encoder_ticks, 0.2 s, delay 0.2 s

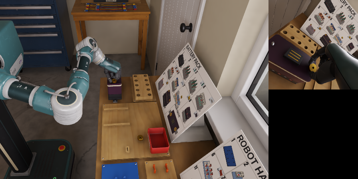R joints 78 20 -81 109 42 -94 81, 523 71 119, 3 -1 -100, 100 4 2, 6, tips 6 31 124, 22 60 125, 6 45 69, -10 41 62, -22 40 56. Torso joints 605. Camera 562 -750 758, 6 75 -65, 100 -6 2
2934,2276,1123,3292,2527,983,2971,6,6,31,124,22,60,125,6,45,69,-10,41,62,-22,40,56,605

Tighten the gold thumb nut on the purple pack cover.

2934,2278,1124,3293,2526,980,2972,1,17,36,122,17,58,123,6,45,69,-10,41,62,-21,40,56,605
